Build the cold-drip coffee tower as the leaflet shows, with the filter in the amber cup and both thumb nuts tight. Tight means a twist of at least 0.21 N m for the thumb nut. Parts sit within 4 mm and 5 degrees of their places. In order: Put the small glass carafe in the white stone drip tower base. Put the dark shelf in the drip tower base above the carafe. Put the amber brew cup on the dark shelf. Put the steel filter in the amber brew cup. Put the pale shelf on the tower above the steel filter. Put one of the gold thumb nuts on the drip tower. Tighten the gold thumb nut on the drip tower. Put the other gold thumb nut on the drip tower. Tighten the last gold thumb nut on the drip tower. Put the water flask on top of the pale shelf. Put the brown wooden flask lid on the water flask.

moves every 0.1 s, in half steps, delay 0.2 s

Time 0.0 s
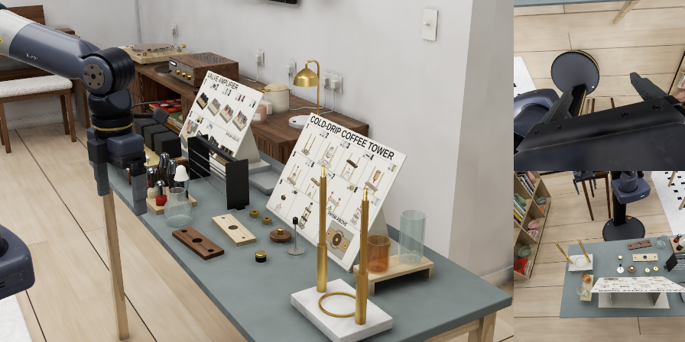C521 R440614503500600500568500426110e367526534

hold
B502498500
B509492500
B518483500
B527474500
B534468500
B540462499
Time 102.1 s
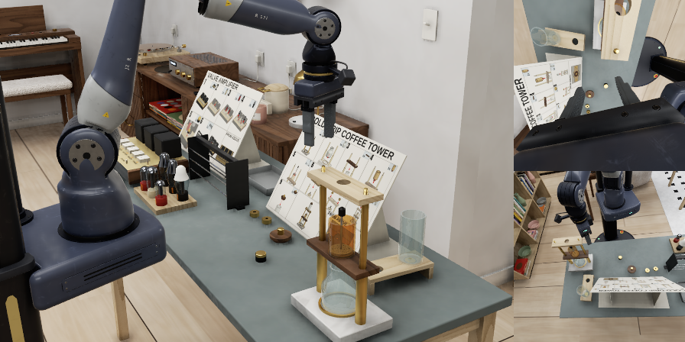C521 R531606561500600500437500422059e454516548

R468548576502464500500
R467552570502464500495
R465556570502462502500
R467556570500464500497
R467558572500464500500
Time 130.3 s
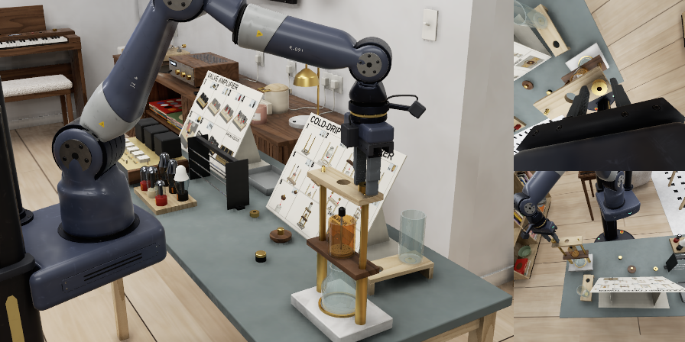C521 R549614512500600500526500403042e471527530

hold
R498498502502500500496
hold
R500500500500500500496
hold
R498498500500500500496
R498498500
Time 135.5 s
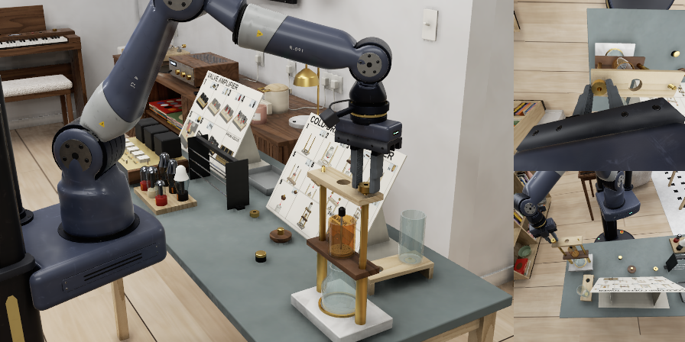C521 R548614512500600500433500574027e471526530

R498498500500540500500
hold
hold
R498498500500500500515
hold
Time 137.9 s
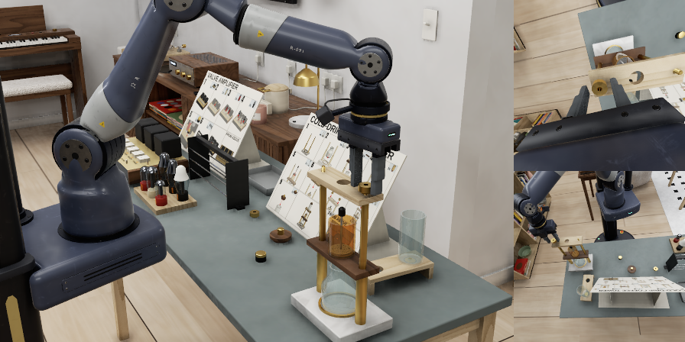C521 R548614512500600500440500580042e471527530

R498498502500438500500
R498500502500440498500
R498500500500438498500
R498498500500438500500
R500498500500440500500
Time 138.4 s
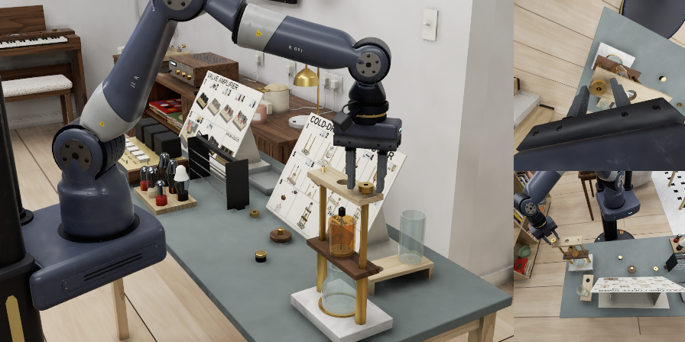C521 R548614512501600500406501534042e471526530

R500500500500440500500
R500500500500438500500
R500498500500438500500
R498498500500438500500
R498498500500438500500
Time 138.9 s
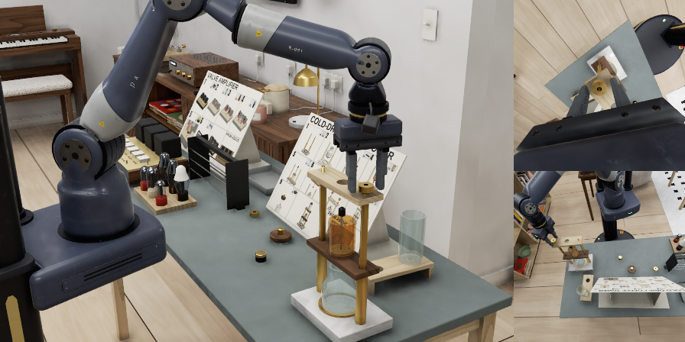C521 R549614512501600500403501477042e471526530

R498498500500438500500
R498500500500438500500
R498500500500438500500
R498500502500440500500
R498498502500438500500
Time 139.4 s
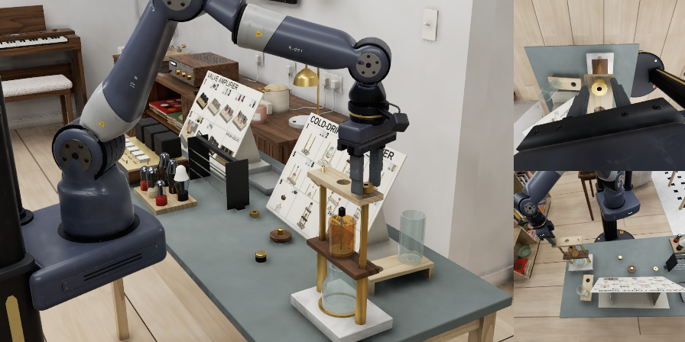C521 R549614512501600500432501427042e471526530

R498498500500438500500
R500498500500438500500
R500500500500440500500
R498500500500438500500
R498498500500438500500
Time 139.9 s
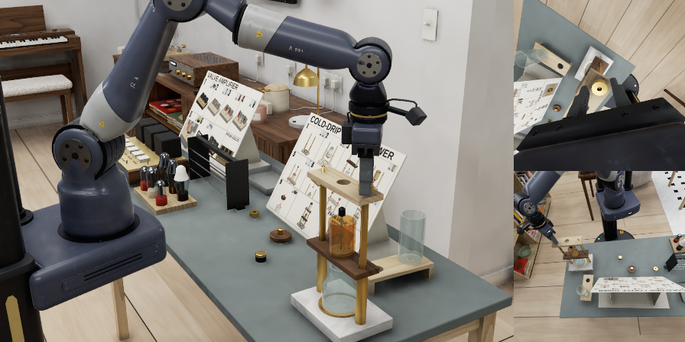C521 R549614512500600501483501402042e471527530

R498498500500446500500
R498498500500468500500
hold
hold
R498500500
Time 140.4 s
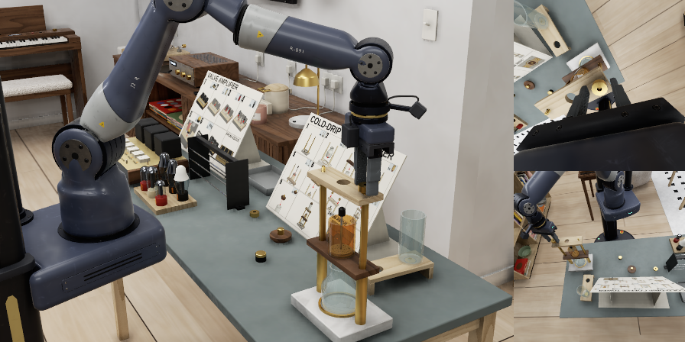C521 R549614512500600501526501403042e471527530

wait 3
R498498500500500498496
hold
hold
R498500500500500500496
hold
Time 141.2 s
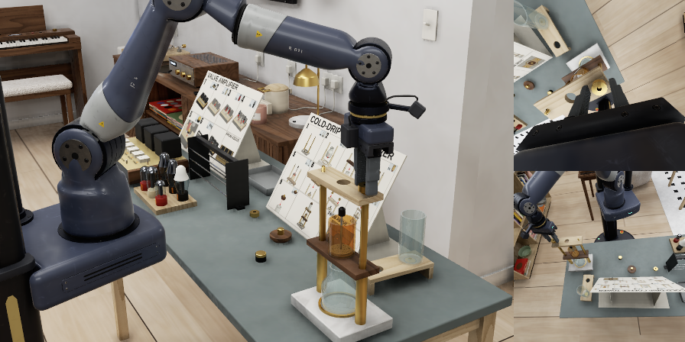C521 R549614512501600501525501403038e471526530

R498498500500500500496
hold
R500498500500500500496
hold
R500500500500500500496
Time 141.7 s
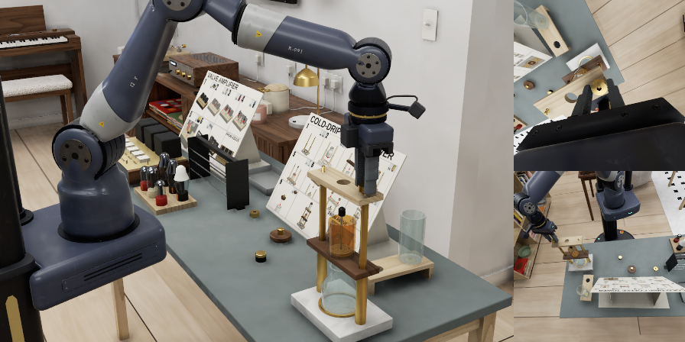C521 R549614512501600501525501403030e471526530

hold
R498500500
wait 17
R498498500500510500500
R498498502500540500500
R498498502500566500500
R498498502500578500500
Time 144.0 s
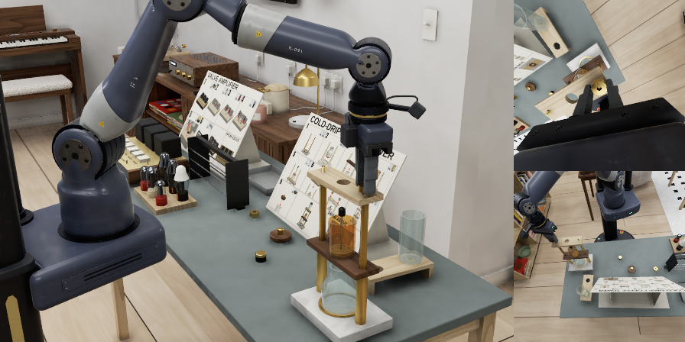C521 R549614512500600501519501402027e471526530

R500498500500580500500
R500498500500580500500
R500498500500580500500
R500498500500580500500
R500498500500582500500
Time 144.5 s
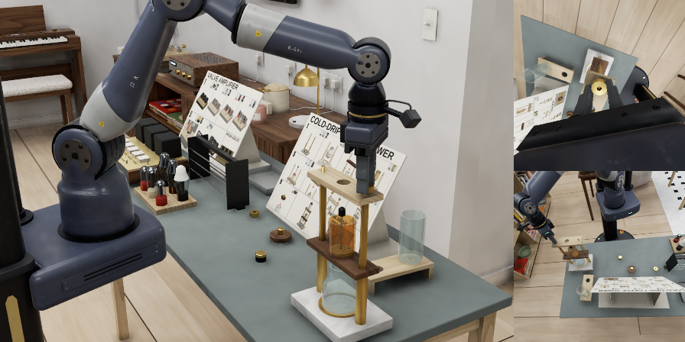C521 R549614512501600500449501414027e470526530

R498498500500580500500
R498498500500578500500
R498498500500580500500
R498498500500580500500
R500498500500580500500
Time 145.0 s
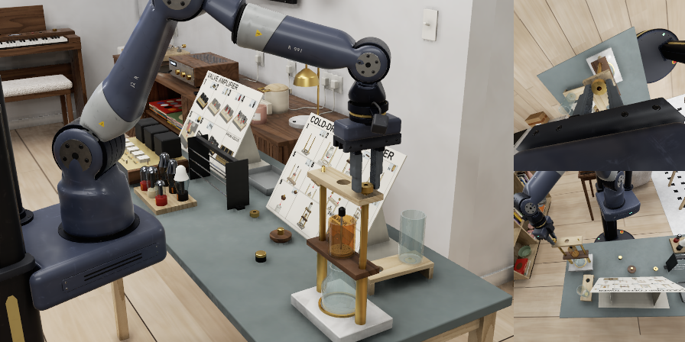C521 R549614512501600500404501472027e470526530

R500498500500580500500
R500498500500580500500
R498498500500580500500
R498498500500580500500
R498498500500580500500
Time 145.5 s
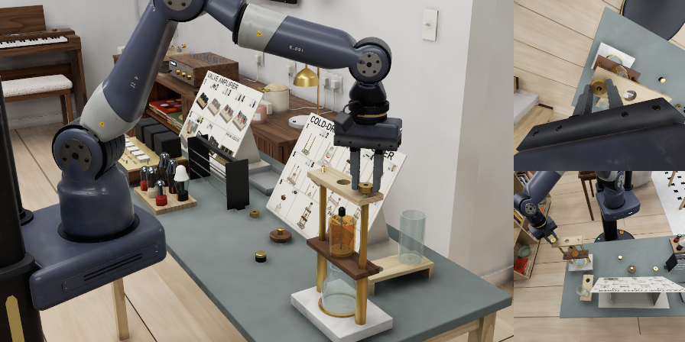C521 R548614512500600499410501545027e471526530

R498498500500580500500
R498498500500580500500
R498498500500570500500
R498498500500540500500
hold
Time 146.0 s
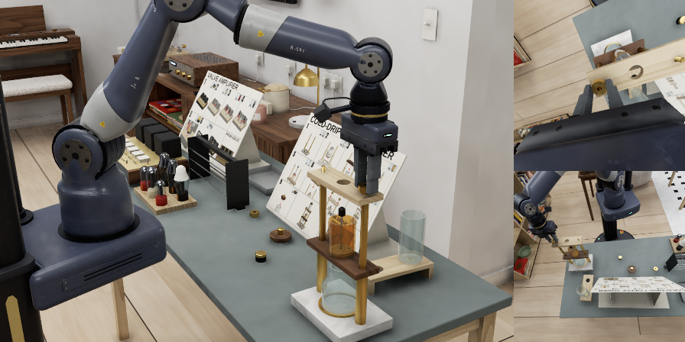C521 R548614512500600499464501593027e471527530

hold
R498498500500500500515
hold
hold
hold
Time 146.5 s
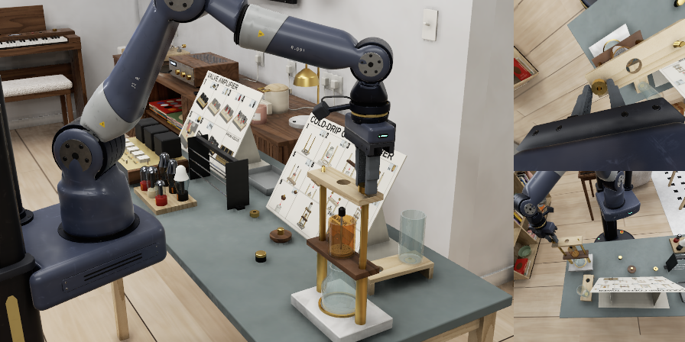C521 R548614512500600499475501597035e471527530

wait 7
R498500500500492500500
R498500500500470500500
R498500500500448500500
R498498500500438500500
R498498500500436500500
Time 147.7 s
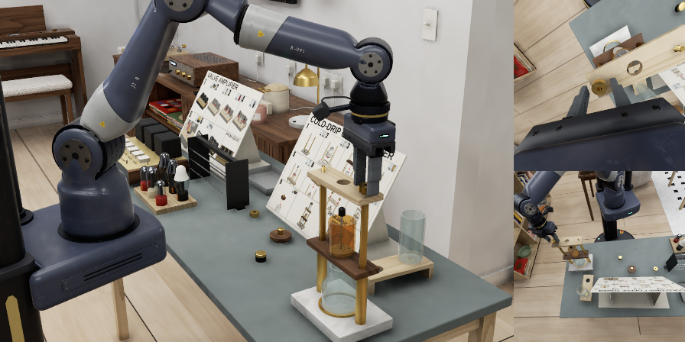C521 R548614512500600499466500594042e471527530

R498498500500438500500
R498498500500440500500
R500498500500438500500
R500500500500438498500
R498500500500438498500
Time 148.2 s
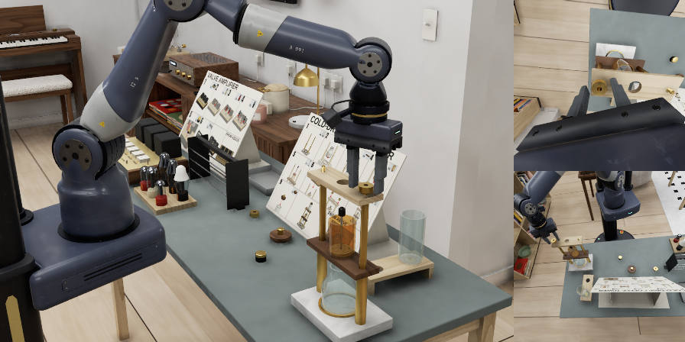C521 R548614512500600499420500560042e471527530

R498498500500438500500
R498498500500438500500
R500500500500438500500
R500498500500438500500
R500498500500438500500
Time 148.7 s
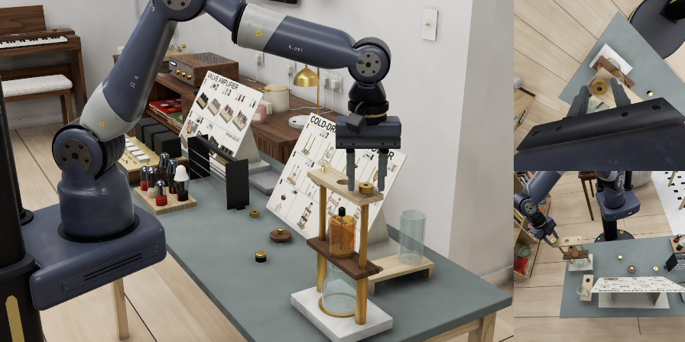C521 R549614512501600499400501506042e470526530

R498498500500438500500
R498500502500438500500
R498500502500440500500
R498500500500438500500
R498498500500436500500
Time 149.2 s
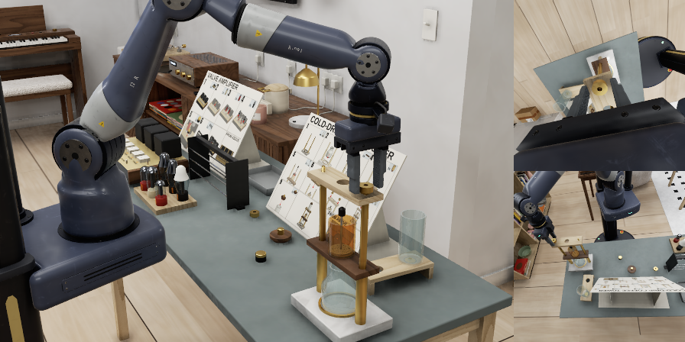C521 R549614512501600500413501450042e470526530

R498498500500438500500
R498498500500438500500
R498500500500440500500
R498500500500438500500
R498498500500438500500
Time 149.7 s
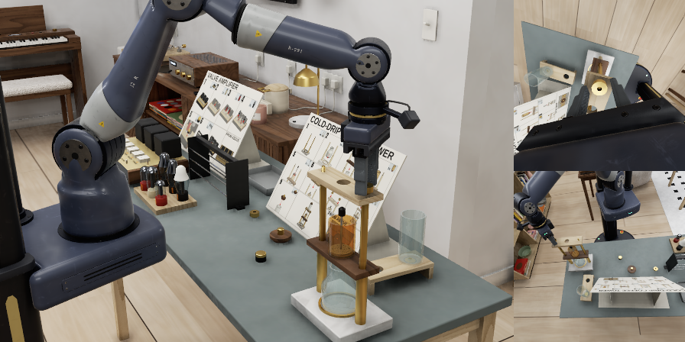C521 R549614512501600501455501411042e471526530

R498498502500440500500
R498498502500438500500
R498500500500444500500
R498500500500468500500
hold
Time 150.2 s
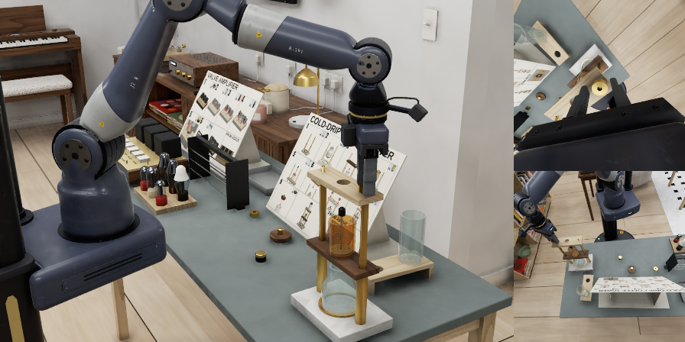C521 R549614512500600501511501401042e471527530

hold
hold
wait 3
R498498500500500498496
hold
hold
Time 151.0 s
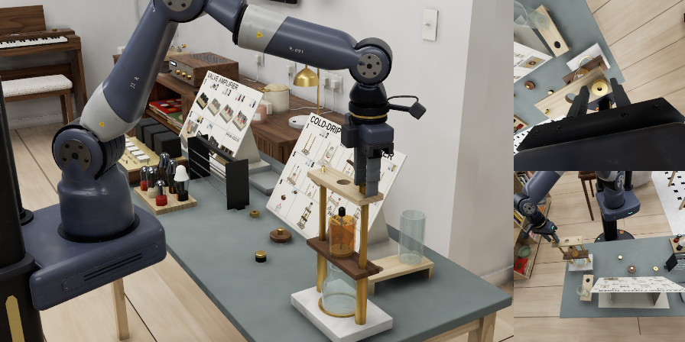C521 R549614512500600501525501403042e471527530

R500500500500500500496
hold
R498498500500500500496
R498498500
R498498500500500500496
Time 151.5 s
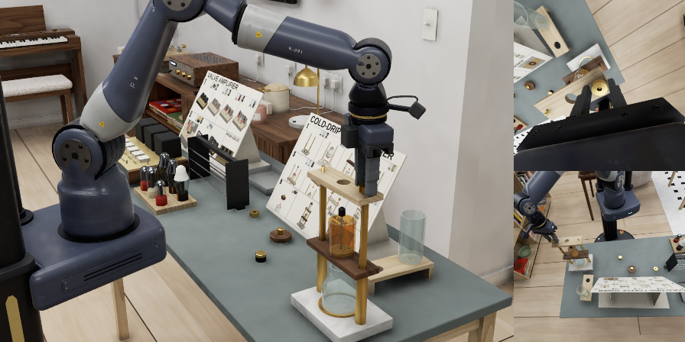C521 R549614512501600501525501403030e471526530

hold
R498498500500500500496
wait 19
R498498500500510500500
R498500500500538500500
R498500502500566500500
R498500502500578500500
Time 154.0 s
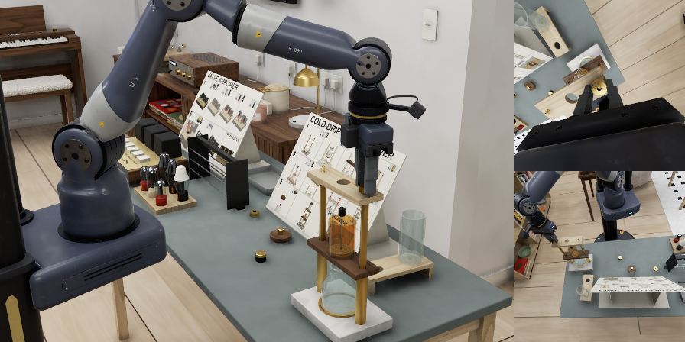C521 R549614512501600501522501402027e471526530

R498500502500580500500
R500498500500580500500
R500498500500580500500
R500498500500580500500
R500498500500582500500
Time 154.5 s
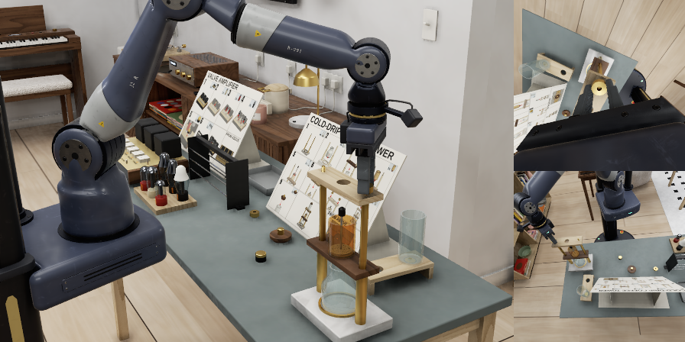C521 R549614512501600500455501411027e470526530

R498498500500580500500
R498498500500580500500
R498498500500580500500
R498498500502580500500
R498498500502580500500
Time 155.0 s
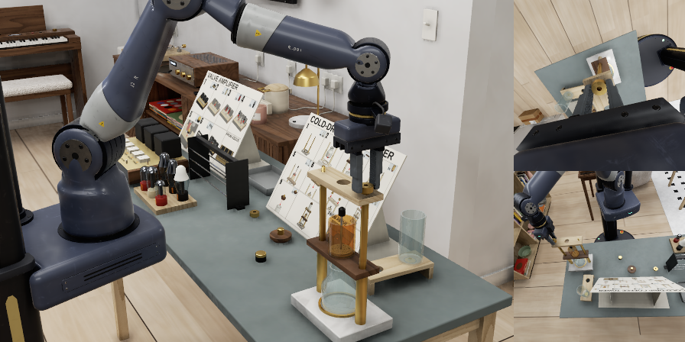C521 R549614512501600499406501465027e470526530

R498498500500578500500
R498498500500580500500
R498498500500582500500
R498498500500582500500
R498498500500580500500
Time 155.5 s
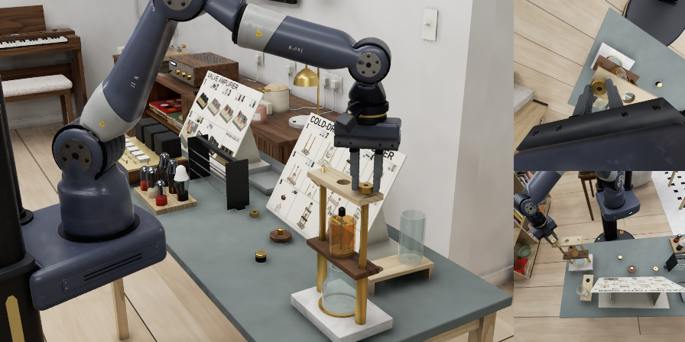C521 R548614512501600499407501537027e471526530

R498498500500578500500
R498498500500580500500
R498498500500570500500
R498498500500540500500
hold
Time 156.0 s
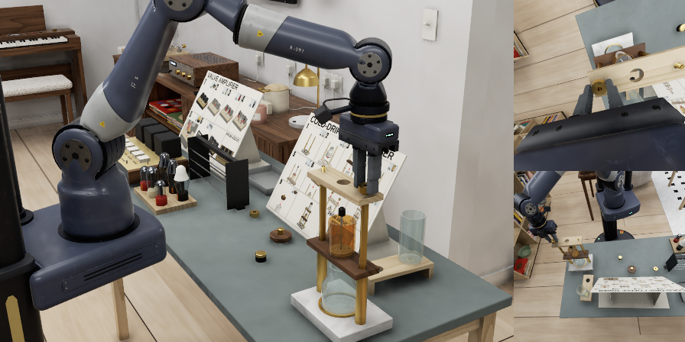C521 R548614512500600499458501591027e471527530

hold
R498498500500500500515
hold
hold
hold
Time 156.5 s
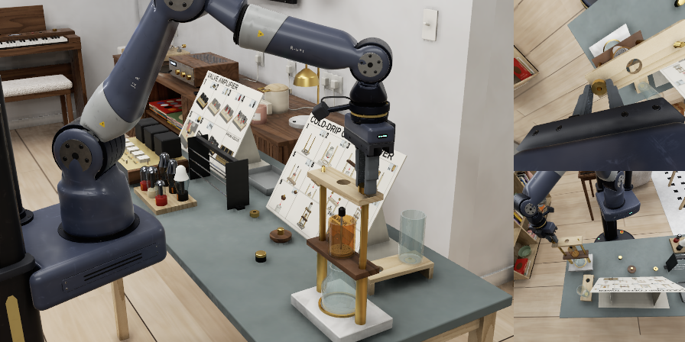C521 R548614512500600499475501597031e471527530

hold
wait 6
R498500500500492500500
R498500500500470500500
R498500500500448500500
R500498500500440500500
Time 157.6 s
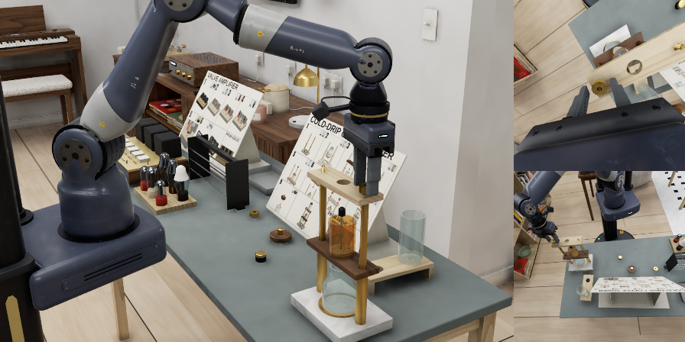C521 R548614512500600499470501595042e471527530

R500498500500438500500
R498498500500438500500
R498498500500438500500
R498498500500438498500
R500500500500438498500
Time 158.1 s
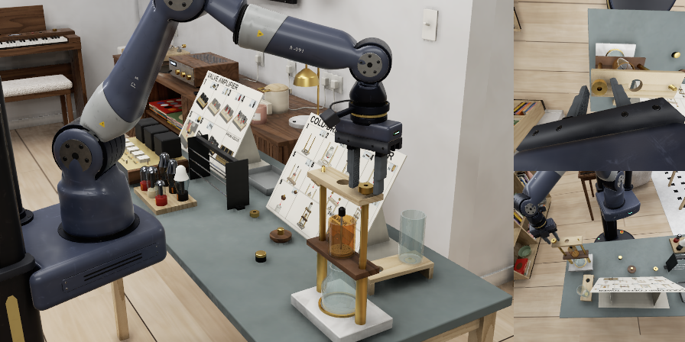C521 R548614512500600499424501565042e471527530

R500500500500438500500
R500498500500438500500
R498498500500438500500
R498498500500438500500
R498500500500438500500
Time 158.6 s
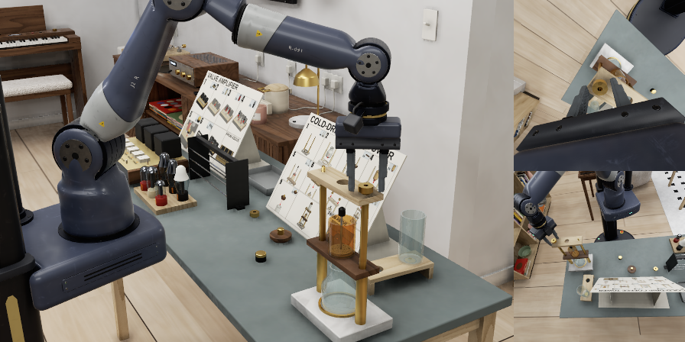C521 R549614512501600499401501512042e471526530

R498500500500438500500
R498498502500438500500
R500498502500438500500
R500498500500438500500
R498500500500438500500
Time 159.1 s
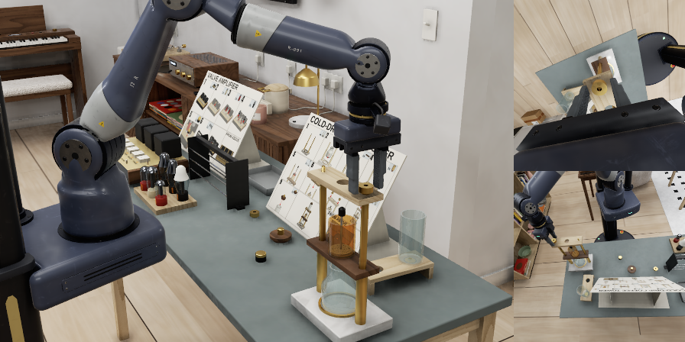C521 R549614512501600500411501455042e470526530

R498500500500440500500
R498498502500440500500
R498498502500438500500
R498498500500438500500
R498500500500438500500
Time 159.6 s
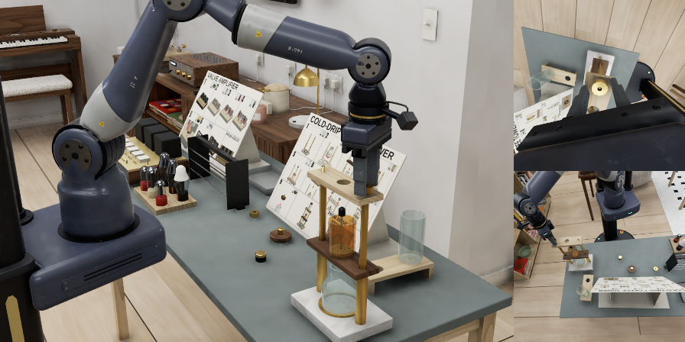C521 R549614512501600501450501413042e471526530

R498500500500438500500
R498498500500438500500
R498498500500438500500
R498500500500446500500
R498500500500470500500
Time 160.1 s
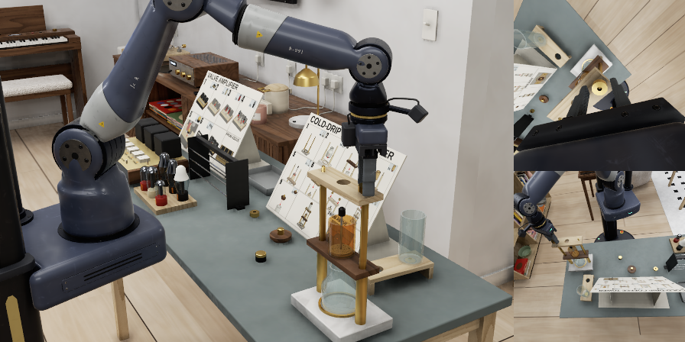C521 R549614512500600501506501400042e471527530

R498498500500490500500
hold
hold
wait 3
R498500500500500498496
hold
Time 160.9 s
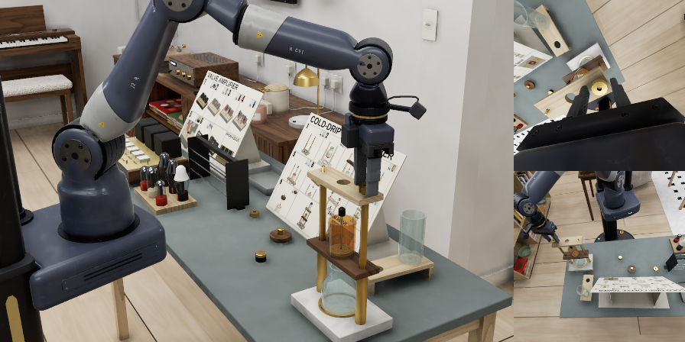C521 R549614512500600501525501403042e471527530

hold
R500498500500500500496
hold
R498498500500500500496
hold
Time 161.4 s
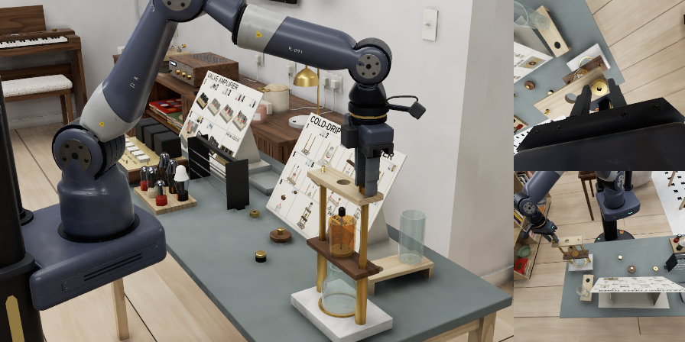C521 R549614512501600501525501403034e471527530

R498500500500500500496
hold
R498500500500500500496
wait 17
R500498500
hold
hold
R500500500500510500500
R500500500500540500500
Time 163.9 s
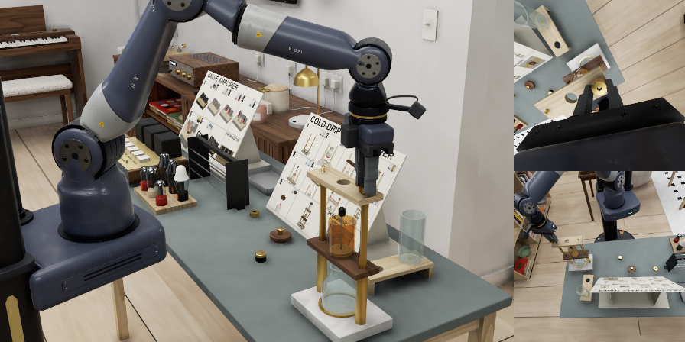C521 R549614512501600501525501403027e471527530

R498500500500566500500
R498500500500578500500
R498500500500580500500
R498500500500578500500
R498500500500578500500
